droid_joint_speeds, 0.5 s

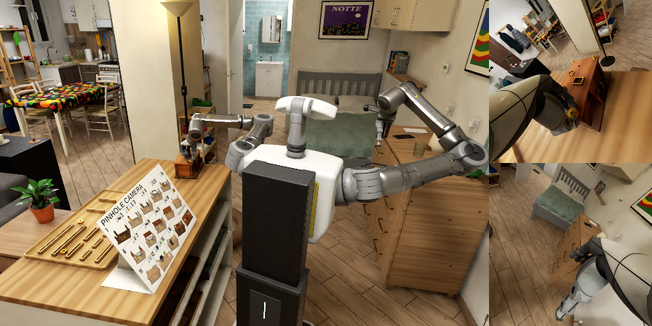R joints 76 71 -30 111 -102 102 -129, 546 -239 327, 0 0 -100, 100 0 0, 104, tips 9 -10 133, 25 112 135, 7 113 135, -11 113 131. L joints 90 22 103 113 -63 -71 -56, 353 668 118, -1 0 -100, -40 -92 1, 16, tips 16 -35 134, 26 -68 135, 6 -67 135, -11 -47 60. Torso joints 696. Base. Camera -877 -262 808, 81 40 -42, 44 -90 0

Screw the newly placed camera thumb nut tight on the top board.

[0.00, 0.00, 0.00, 0.00, 0.00, 0.00, 0.00, 0.00, 0.000, 0.000, 0.000, 0.000, 0.000, 0.000, 0.000, 0.000, 0.000, 0.000, 0.000, 0.000, -0.07, 0.39, 0.02, -0.23, 0.14, -0.83, -1.23, 0.98, -0.002, 0.001, 0.000, 0.000, 0.000, 0.000, 0.000, 0.000, 0.000, 0.000, 0.000, 0.000, 0.001, 0.000, 0.000, 0.000]
